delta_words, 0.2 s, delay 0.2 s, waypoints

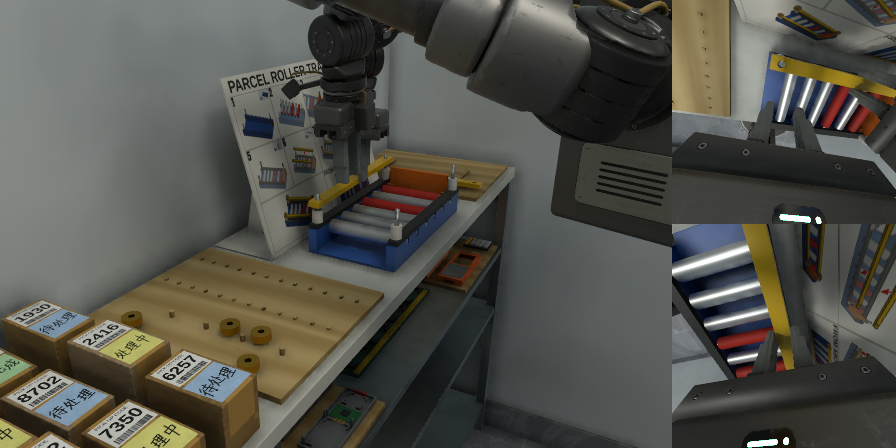R 35 325 1031, 0 100 0, -87 0 49, 19. L 19 279 896, 6 99 9, 48 -10 87, 28. Camera 1247, 0 38 92, 100 0 0

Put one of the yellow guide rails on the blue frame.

R down 4 away 5 tipaway 0 close 9 L right 1 up 1 near 1
